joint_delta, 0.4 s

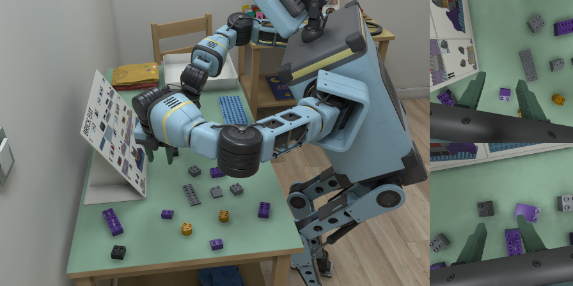R joints 129 1 -106 81 85 -66 57, 555 87 84, 27 13 -95, 44 -90 0, 48. L joints 134 61 -100 96 -76 85 -54, 528 349 149, 0 -16 -99, -100 -4 1, 49. Torso joints 343. Base. Camera 125 1266 893, 20 -79 -57, -97 -24 -1

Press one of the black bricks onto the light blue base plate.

R458414492372497515466500 L460589492414466416681500 B500500500
